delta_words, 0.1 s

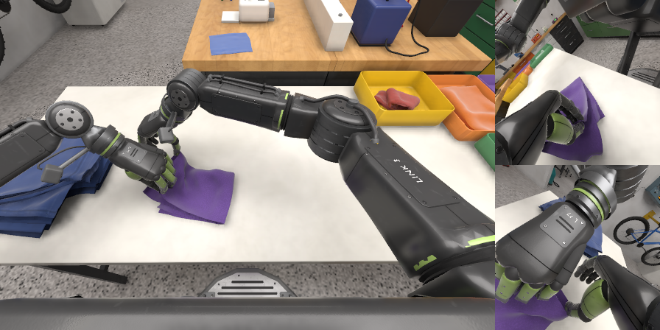R -227 447 359, -3 100 1, -99 -3 12, 50, tips 15 14 124, 21 79 125, 4 79 125, -12 80 121, -27 82 110. L -218 462 252, 5 100 0, -97 5 22, 0, tips 15 -42 122, 20 -56 125, 4 -58 124, -12 -54 122, -27 -55 109. Base. Head 0 55. Camera 508, 0 82 57, 100 0 0

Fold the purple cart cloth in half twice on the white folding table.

R open 1t500500500i500500500m500500500r500499500l500500500 L left 1 up 2t501488495i500508497m500502499r500501500l500499500 B500500500
